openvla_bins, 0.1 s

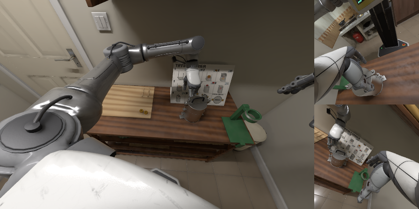R 400 1 298, 0 63 78, 18 -76 62, 104, tips 9 -10 133, 25 112 135, 7 113 135, -11 113 131. L 171 -61 605, -1 60 80, -19 -79 58, 50, tips 11 -5 134, 16 -95 136, 7 -47 80, -11 -43 71. Base. Head 25 51. Camera 657, 0 -63 -78

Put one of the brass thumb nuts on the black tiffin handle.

128 128 128 128 128 128 255 128 128 128 128 128 128 128 128 128 128 128 128 108 133 137 126 128 128 91 128 126 128 128 131 128 128 128 128 128 128 128 128 128 128 128 128
